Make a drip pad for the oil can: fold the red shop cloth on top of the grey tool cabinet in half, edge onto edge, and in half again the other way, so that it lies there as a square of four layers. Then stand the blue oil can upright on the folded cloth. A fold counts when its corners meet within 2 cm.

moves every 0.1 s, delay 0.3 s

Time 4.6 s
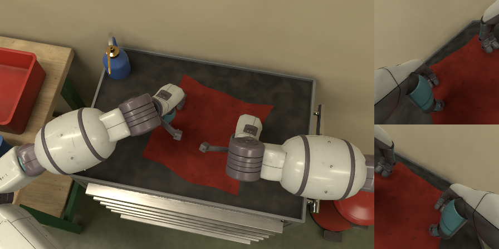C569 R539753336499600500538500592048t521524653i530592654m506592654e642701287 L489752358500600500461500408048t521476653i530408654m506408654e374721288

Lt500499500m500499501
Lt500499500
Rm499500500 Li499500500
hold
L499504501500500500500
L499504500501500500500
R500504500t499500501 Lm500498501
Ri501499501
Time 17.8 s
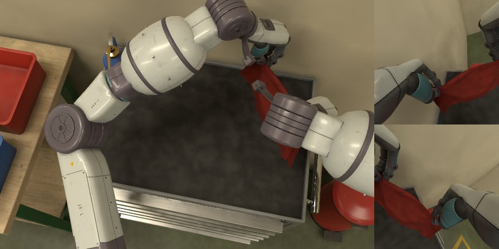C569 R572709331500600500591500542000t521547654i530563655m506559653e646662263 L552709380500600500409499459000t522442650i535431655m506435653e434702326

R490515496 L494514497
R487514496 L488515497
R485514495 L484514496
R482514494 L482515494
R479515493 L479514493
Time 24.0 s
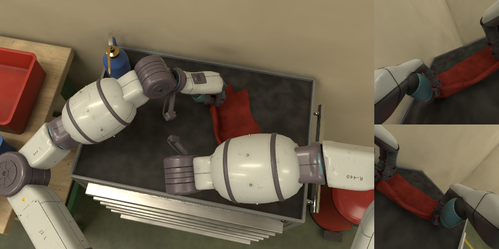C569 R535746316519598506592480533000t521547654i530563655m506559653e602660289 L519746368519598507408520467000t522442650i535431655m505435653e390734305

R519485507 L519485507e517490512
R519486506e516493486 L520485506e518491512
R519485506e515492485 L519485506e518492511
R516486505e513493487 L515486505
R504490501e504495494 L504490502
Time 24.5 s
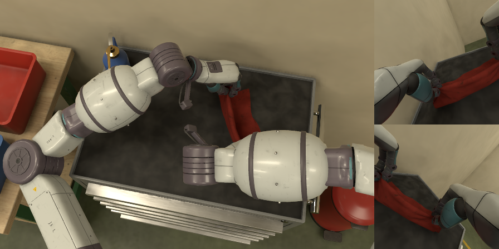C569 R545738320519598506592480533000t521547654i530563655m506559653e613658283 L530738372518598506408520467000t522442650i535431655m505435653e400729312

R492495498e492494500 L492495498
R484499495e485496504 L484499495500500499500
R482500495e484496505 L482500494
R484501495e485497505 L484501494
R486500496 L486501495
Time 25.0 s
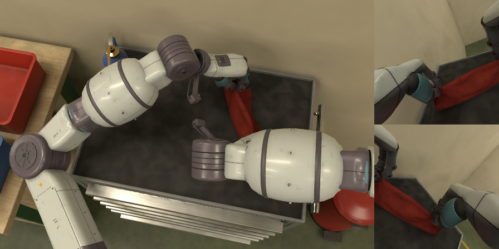C569 R548733321519598506592480533000t521547654i530563655m506559653e617655279 L532733373518598507408520467000t522442650i535431655m505435653e404726315

R491501497 L492501497
hold
R500500500
hold
L500500500
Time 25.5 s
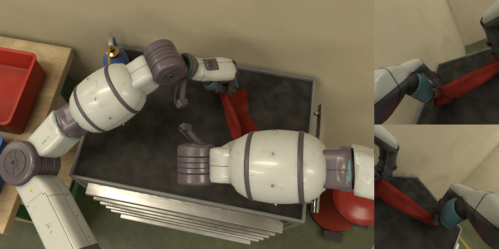C569 R541733319519598507592479533000t521547654i530563655m506559653e610653281 L526733370519598507408520467000t522442650i535431655m505435653e398727311

hold
hold
hold
hold
hold
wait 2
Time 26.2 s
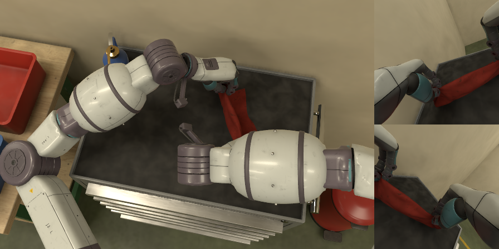C569 R541733319519598506592480533000t521547654i530563655m506559653e610653281 L526733370519598507408520467000t522442650i535431655m505435653e398727311

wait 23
R499500500 L499500500
R495501498 L493500498500499500500
R490501497500499500500 L487500495500498500500
R486501495500497500500 L482501494500497500500
R486501495500497500500 L481501493500497500500
R487502495500497500500 L480501494
R487502495500497500500 L481501493500498500500
R486501495500497500500 L481502494500497500500
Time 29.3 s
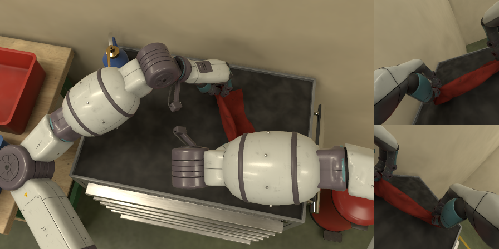C569 R538733318519598507592480534000t521547654i530563655m506559653e608653282 L522733369519598507408520465000t522442650i535431655m505435653e394728309

R485502495500498501500e488497502 L481502493499497500500
R486505495500498501500 L482505493499498501500
R487509496500498500500 L483509494500498501500
R488514496500498500500 L485514495e484502485
R488517497 L486516496500499500500
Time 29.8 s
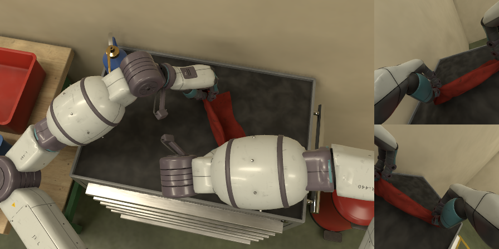C569 R530734315518598508590480539000t521547654i530563655m506559653e602652283 L511734365519598508410520460000t522442650i535431655m505435653e386728302

R488518497 L487518496
R489517497500499500500 L488518496499499500500
R490517497 L489517497
R492516497 L491516497
R493515498 L493515497
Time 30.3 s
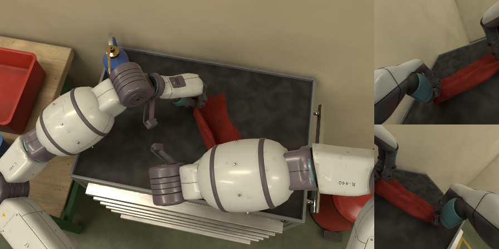C569 R524742313518598508589480541000t521547654i530563655m506559653e595655287 L504742363518598509411520459000t522442650i535431655m505435653e379730294

R494514498 L494514498
R496509499e494502503 L496508499
Re497499500
hold
hold
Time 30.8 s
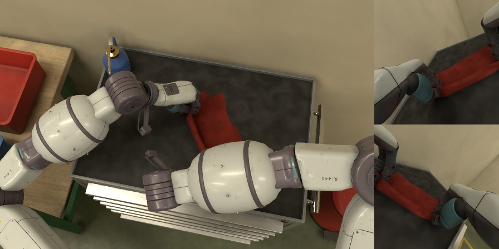C569 R520750311518598509589480542000t521547654i530563655m506559653e590658291 L500749361518598508411519458000t522442650i535431655m505435653e375733289

hold
hold
hold
L500500500
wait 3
Li496501500m500491501
Lm501491499
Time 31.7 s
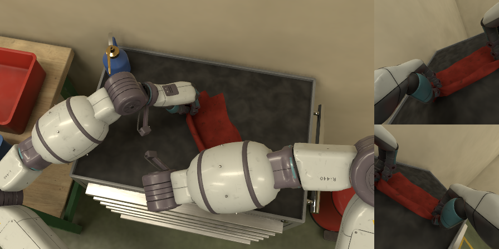C569 R520750311518598509589480542000t521547654i530563655m506559653e589658291 L500749361518598508411519458000t522442650i535431655m505435653e375733289

Li496503499m501491500
Li496508497m501489500
Lm500488501
Lm500490501
Lm500494501
hold
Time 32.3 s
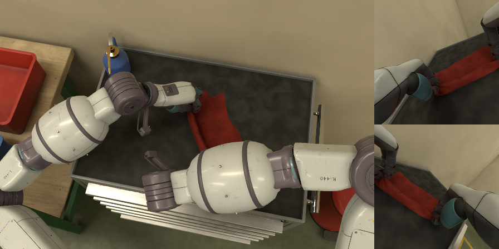C569 R520750311518598509589480542000t521547654i530563655m506559653e589658291 L500749361518598508411519458000t521433646i532420657m506420654e375733289

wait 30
Li499505499
Li499512497
hold
Li499514497
hold
hold
hold
hold
hold
hold
R504494501 L503494501501500500500
R508488503 L506488503
R511483505 L508483503
R512483505 L509483503e506493508
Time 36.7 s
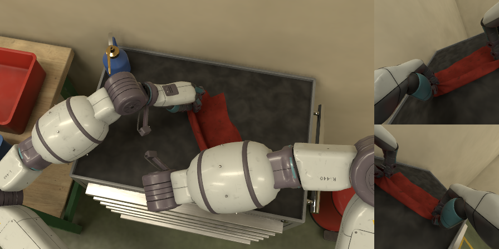C569 R520750311518598509589480542000t521547654i530563655m506559653e589658291 L500749361518598508411519458000t520430645i531418658m506412655e375733289

R511484505 L508483504
R510485504 L507484504500500499500
R506490503 L505490502
hold
hold
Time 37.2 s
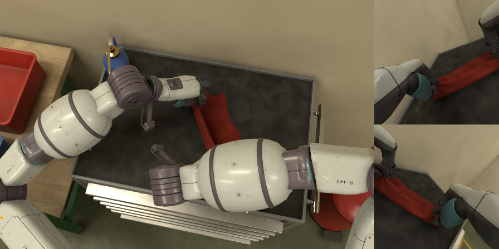C569 R525742313518598509589480542000t521547654i530563655m506559653e596656288 L503742363518598509411520458000t520430645i531418658m506412655e378730293

hold
hold
hold
hold
hold
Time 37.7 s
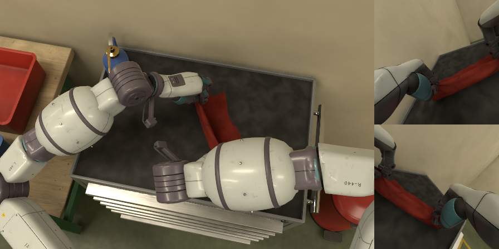C569 R526740314518598509589480542000t521547654i530563655m506559653e598655286 L504739363518598509412520458000t520430645i531418658m506411655e379730294

R500500500
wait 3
R506493503499500501500 L506493503500500501500
R513486506 L512486506
R520480508499500502500e524493486 L519480508499500502500
R522478509499499502500e526493484 L520478508499500503500
R522476509499499502500 L521475508499500503500
R521476509499500502500 L520476509
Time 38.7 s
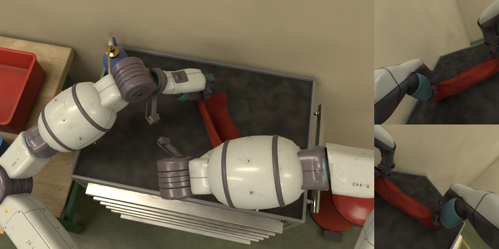C569 R530736316517598508589481542000t521547654i530563655m506559653e601654285 L507736365518598509411520458000t520430645i531418658m506411655e381729297

R522476510499500502500 L521476509499500502500e525482519
R522476510499500502500 L521476510499500503500e527480519
R522476510499500503500 L522475510499500504500
R522477510499500503500 L522477510
R523481511 L523481510500499502500
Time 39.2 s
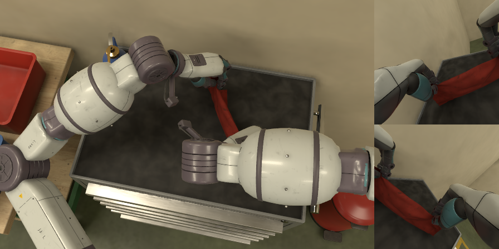C569 R540724321513599505589486543000t521547654i530563655m506559653e614652278 L517724369514599506411515458000t520430645i531418658m506411655e393723308

R524486511500500501500 L523486511500499502500
R524491511500500501500e520503488 L525491511
R525495511e518503489 L525494511500500501500
R524497511e517504490 L524496511
R523498510 L523497511
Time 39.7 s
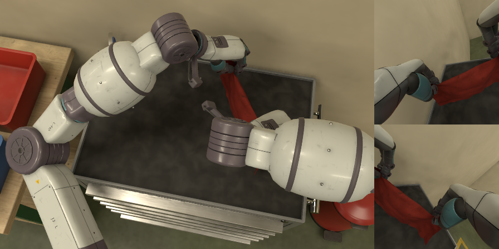C569 R551715326509599504590490543000t521547654i530563655m506559653e626653271 L528715375509599505410510457000t520430645i531418658m506411655e408715317

R521498509 L520499509
R517499508 L517499507
R509499505 L509499504
L503499502
R499499499
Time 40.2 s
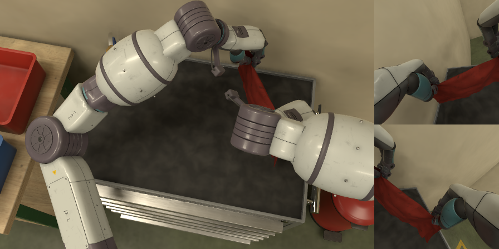C569 R563713332509600504590490543000t521547654i530563655m506559653e635655267 L540713380508600504410509457000t520430645i531418658m506411655e420712322

R499500499
hold
L501500500
hold
hold
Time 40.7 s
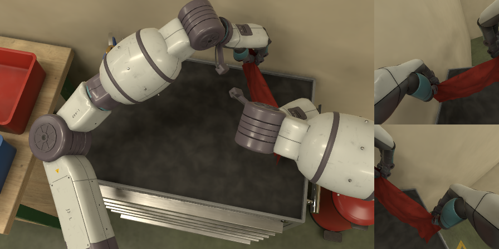C569 R564713332509599504590490543000t521547654i530563655m506559653e636656266 L541713381509600505410510457000t520430645i531418658m506411655e422712323

hold
hold
hold
hold
hold
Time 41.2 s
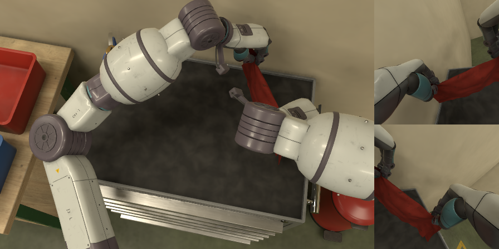C569 R564713332509599504590490543000t521547654i530563655m506559653e636656266 L541713381509600505410510457000t520430645i531418658m506411655e422712323

hold
hold
hold
hold
hold
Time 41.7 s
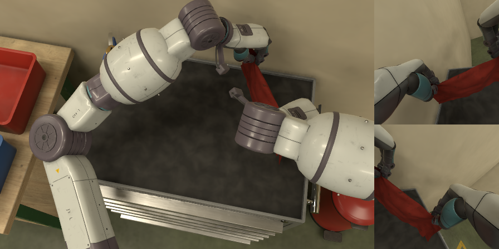C569 R564713332509599504590490543000t521547654i530563655m506559653e636656266 L541713381509600505410510457000t520430645i531418658m506411655e422712323

hold
hold
hold
hold
hold
hold
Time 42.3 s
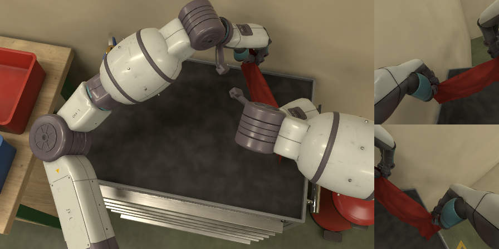C569 R564713332509599504590490543000t521547654i530563655m506559653e636656266 L541713381509600505410510457000t520430645i531418658m506411655e422712323

hold
hold
hold
hold
hold
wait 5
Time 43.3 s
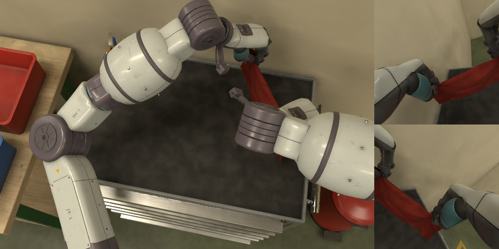C569 R564713332509599504590490543000t521547654i530563655m506559653e636656266 L541713381509600505410510457000t520430645i531418658m506411655e422712323

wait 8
R494500497500500501500 L493500497e491498496
R486499494 L485500494
R476499491499500501500 L476499490499500501500
R470498489499500501500 L471499488
R466499487499500502500e478491509 L466499487499500502500
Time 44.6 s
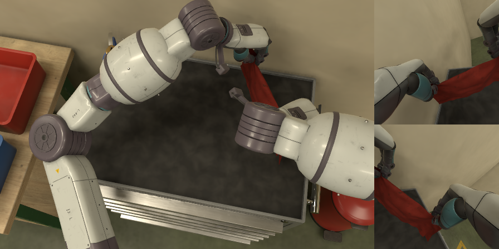C569 R564713332509600504590490543000t521547654i530563655m506559653e636656266 L541713381508600505410510457000t520430645i531418658m506411655e421711323

R464498485499500502500e475489508 L463499485499501502500
R462498484499500502500e473489509 L462498484498501502500
R461498484499500502500e473491510 L461498484498500502500
R461499484498500503500e472491510 L461499485498500503500
R462499484 L461500484
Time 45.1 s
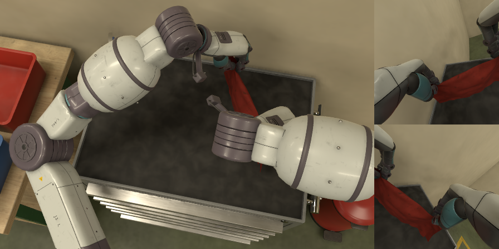C569 R549713326506600503590493543000t521547654i530563655m506559653e627652270 L526713375506600504410507457000t520430645i531418658m506411655e409712317

R463498485499500503500 L463499485499500502500
R463499485499500502500 L463499485498500502500
R467499487499501502500 L468499487498500502500e477499482
R472499489499500502500 L473500489498500502500
R479499491499500502500e483495502 L479500491
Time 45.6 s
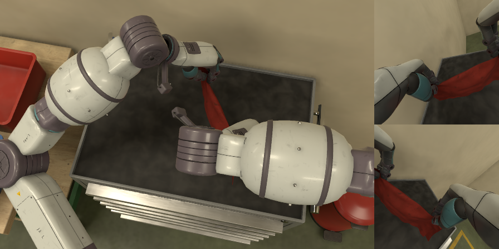C569 R530712317503600501590497543000t521547654i530563655m506559653e612648275 L507712366503600502410504457000t520430645i531418658m506411655e394714308

R484500492e486495501 L483500492
R485501493e486495501 L484501493
R485503494 L485502494500500501500
R489506496499500501500 L490506496
R496509499 L496509499499501501500
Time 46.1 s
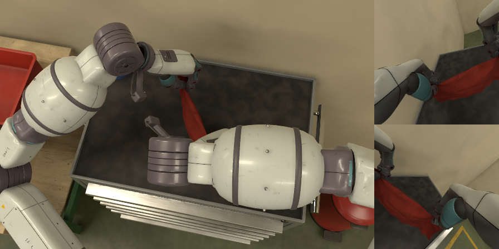C569 R517712311500600500590500543000t521547654i530563655m506559653e602645277 L494712360501600500410501457000t520430645i531418658m506411655e385714300

R505511502499500502500 L504511502499501502500
R510512505 L510511505499500502500
R513511506500500502500 L513511506
R513510506 L514511506499500501500
R514510506499500501500 L514511506499500502500
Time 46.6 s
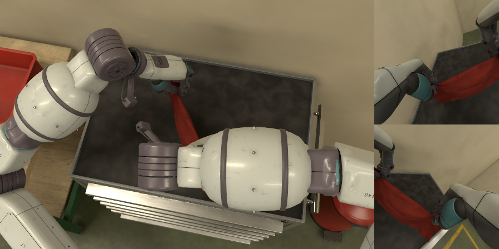C569 R513715310499600499590501543000t521547654i530563655m506559653e599646278 L489715358499600500409499458000t520430645i531418658m506411655e382716297

R516511507499500502500 L516511507
R520512509499500502500e521509499 L519511509500500502500
R522513509499500502500e522509498 L522512509
R523512510499500502500 L523512510500500502500
R523513510 L522513510499500502500
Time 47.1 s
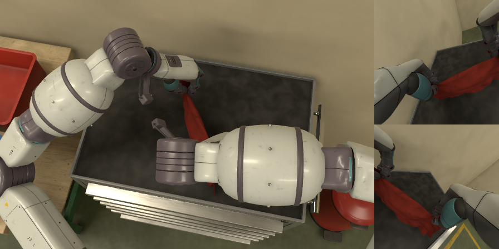C569 R519720313496600498590504543000t521547654i530563655m506559653e607650280 L496721362497600498410496457000t520430645i531418658m506411655e388717302

R523513510499500502500 L523513511499500502500
R524514511499500502500 L524514511499500502500e520500514
R525514511499500503500 L525514511499500502500e521499514
R526515511 L526515511500500502500e522500514
R526517511499500503500 L526516511500500503500e523502514
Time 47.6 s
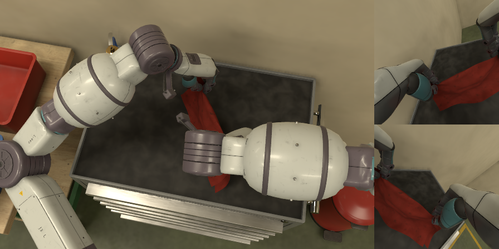C569 R530727318493600496590508543000t521547654i530563655m506559653e618656279 L507727367493600496410492458000t520430645i531418658m506411655e397717310

R525518512499500503500 L526518511499500503500e523502513
R525520511499500503500 L525520512499500503500
R525520511499500503500 L525521511499500503500
R524521511 L524521510499500503500
R523520510499501502500e519514493 L523519510
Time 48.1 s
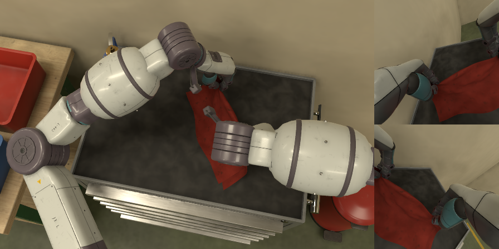C569 R543735324488599494589513543000t521547654i530563655m506559653e631665278 L520735373489599494410487458000t520430645i531418658m506411655e408717317

R519518509499500502500 L520518509500500502500
R517515507499500502500 L516516508500500502500
R514513506500500502500 L514513507500500502500
R513512506 L512512506e511500504
R508508504500500501500 L508507503
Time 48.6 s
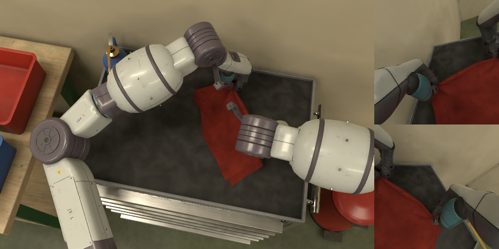C569 R554745329484598492589518542000t521547654i530563655m506559653e642673275 L531745378484598492411482458000t520430645i531418658m506411655e420720323

L503502501500500500500
hold
hold
L500500500
hold
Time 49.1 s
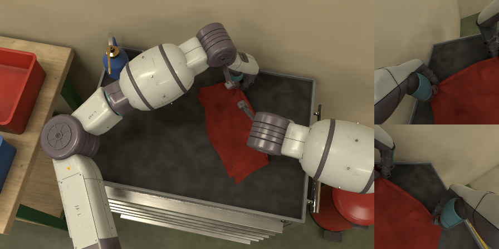C569 R559750332482598491588520542000t521547654i530563655m506559653e646677274 L536750380482598492411480458000t520430645i531418658m506411655e425720325

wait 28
Rt505537483i498474488m501492495 Lt502519507i498507497m500513500
R500499500t503522490i499489495m500503498 L500499500t502543509i498504496m500510500
Rt500495498i500512500m499518501 Lt503552508i498500495m500503499
R500498500t500477500i500527499m499532502 L500498500t502536503i500491499m500494500
Rt500473501i500527499m500527502 Lt500510500i500488501m500490500
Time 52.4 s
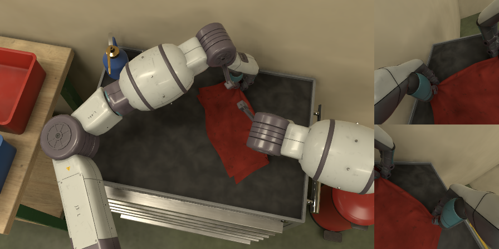C569 R559750332482598491589520542000t521547654i530564655m506559653e646677274 L536750380482598492411480458000t520432645i531419657m506414655e425720325

R500498500t500480501 L500498500t499499499i501488501m500490500
Rt500493500i500506500 Li500493501
R500499500t500499500 L500499500t499498500
R500499500 L500499500
R500497500t500501500 L500498500
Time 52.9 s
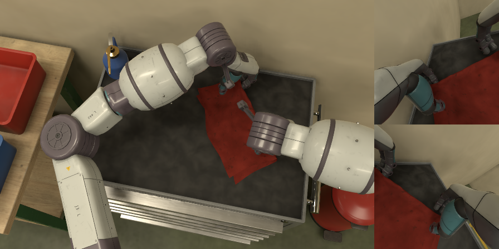C569 R559749332482598491589520542047t521524653i530592654m506591655e646677274 L536749380482598492411480458047t522478653i530411654m506411654e425720325

R502492501501499499500 L502492501501499499500
R502485501502498497500 L502485501502498497500
R495477503503496495500 L498477502503496495500
R484474505505494492500 L489475501504493492500
R470483506506492490500e466477514 L478483501506492490500
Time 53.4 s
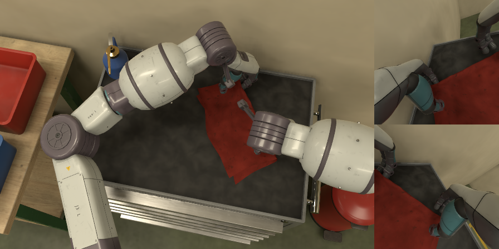C569 R559748332482598492588520542048t521524653i530593655m506592655e646676273 L536748380483598492411481458048t522476653i529408655m506408654e425720325

R459495506506492489500e457479521 L470496500506492490500
R455503506506492490500e452484525 L467504499506492490500e454512478
R456506507506492490500e452487524 L468506499506492490500e454512475
R461511504506492491500 L471510497506492490500
R466516501506493492500 L474517495505493491500
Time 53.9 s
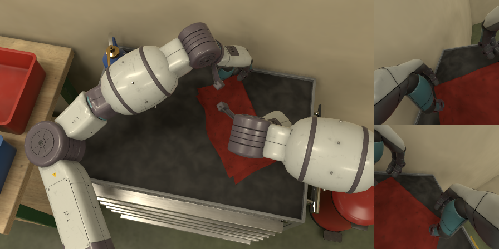C569 R550739334496600499585504553048t521524653i530593655m506592655e634667277 L530739381496600499415496448048t522476653i529408655m506408654e414720320

R476519499504495494500 L480520496503495494500
R487518498502497496500 L488520498502497497500
R496512499501499499500 L496513499
hold
hold
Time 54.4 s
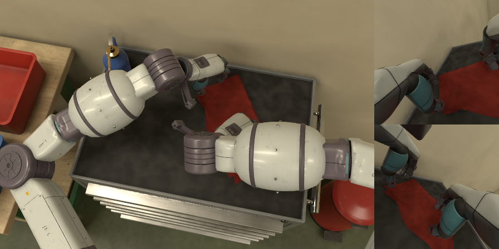C569 R532745336511599509577486562048t521524653i530593655m506592655e613664288 L517745380511599509423514438048t522476653i529408655m506408654e394728308

R500500499
L500500500
R500502500 L500502500
R500504500 L499504500
R500505500 L499505500
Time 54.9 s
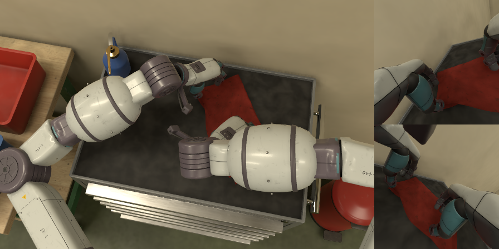C569 R531748335511599510577485563048t521524653i530593655m506592655e611665289 L516748379511599510424515437048t522476653i529408655m506408654e392730306

R500504500 L499504500
R500502501 L500503500
R500501500 L500502500
R500501500 L500502500
R500502500 L500502500
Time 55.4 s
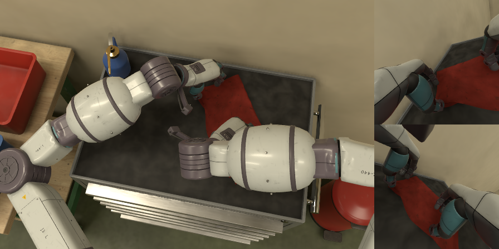C569 R531750335511599510577485563048t521524653i530593655m506592655e611666290 L515750379511599510424515437048t522476653i529408655m506408654e392730306

hold
R500501500
hold
hold
hold
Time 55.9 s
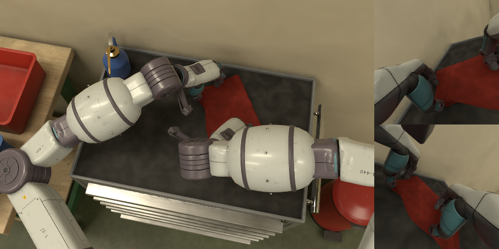C569 R531750335511599510577485563048t521524653i530593655m506592655e611667290 L515751379511599510424515437048t522476653i529408655m506408654e392731306

R500501500 L500501500
R500502500 L500502500
R500503500 L500503500
hold
hold
hold
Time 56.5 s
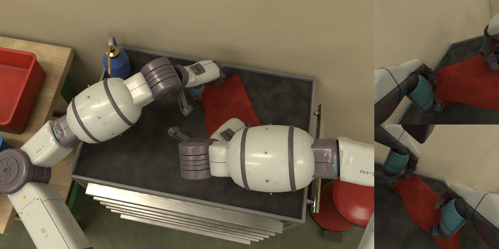C569 R531751335511599510577485563048t521524653i530593655m506592655e611667290 L515751379511599510424515437048t522476653i529408655m506408654e391731306

R500501500 L500502500
R500502500 Lt500501500
R500503500 L500503500
L500502500500500499500
Rt500499500
R501502500
R502502498
R503502497
R504502496 Lt501502500
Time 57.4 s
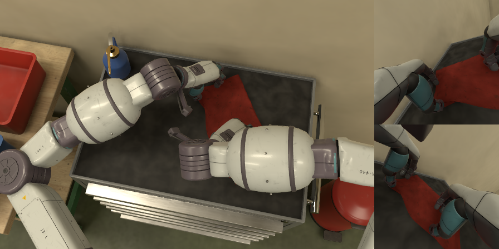C569 R531751335511599510577485563048t522524653i530593655m506592655e611667291 L515751379512599510424515437047t521475653i529408655m506408654e391731306

R504502495t499498501
R504502494
R504502494 Lt501502500
R504502495t498497500
R503502496
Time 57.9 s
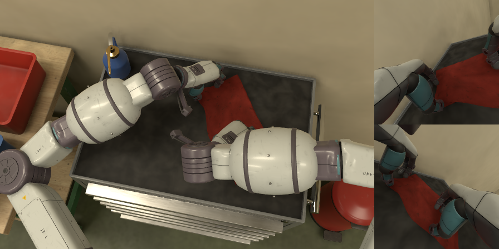C569 R532751333511599510577486563047t522525653i530593655m506592655e612667290 L515751379512599510424515437047t521476653i529408655m506408654e391731306

R502502497 Lt501502501
hold
Rt498498500
Lt501503500
Rt498498500
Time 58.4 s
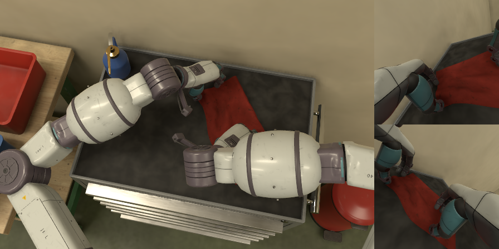C569 R534751331511599510577486562048t522524653i530593655m506592655e614667289 L515751379512599510424515437048t521476653i529408655m506408654e391731306

L500503500
Rt499497500i500501500m500501500 L500502500t501504500i500499500m500499500
R500494500t499495500i500502500m500503500 L500495500t501506501i500497500m500497500
R501484500t499495500 L500485500
R505472503500497501500t500498500 L499472496499498501500t500503500
R510465506499493502500t501501500 L498464490497496502500t499498500
R518465511497489504500t501502500 L497464483495493503500
R524470515496485506500 L495470479494491504500e502476501
R526478517496483507500e551516476 L495478478493489503500
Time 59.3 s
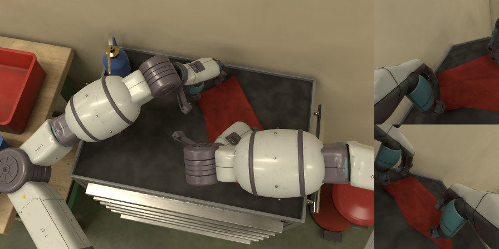C569 R534746332511599509576486563055t520519653i530594655m506595655e616665287 L515746379511599509424515436056t522482654i529405655m506405654e392729307

R524483517497482506500e549528482 L496484479494488503500
R520489515499481505500e542532486 L497489481495487502500
R516493514500481504500e538532487 L498493482496486501500
R514495512501481503500e534534489 L500495484497486500500
R512497510501481502500e529532490 L501498484498486499500
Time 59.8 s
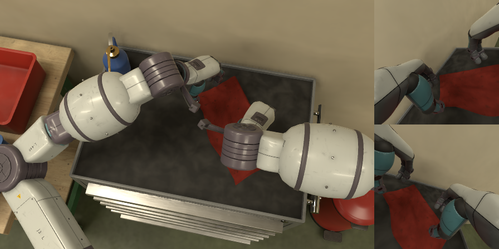C569 R544732339501600505558496581054t521521653i530595655m506595655e637669276 L513732369507600501435505424054t521479654i529405655m506405654e393720307

R510500510501481502500 L503499485499486499500
R509501510501481502500 L503500485500486499500
R507502509501481503500 L504501486500485499500
R506503509501481503500 L506503486500485498500
R504505509500481503500 L508505486499485498500
